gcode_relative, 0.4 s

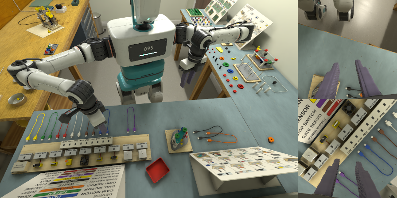R 391 -321 195, 1 0 -100, -96 -29 0, 36. L 311 163 235, 0 0 -100, -17 98 0, 37. Base. Camera 709 -224 782, -54 23 -81, 36 93 2

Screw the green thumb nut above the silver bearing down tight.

M2
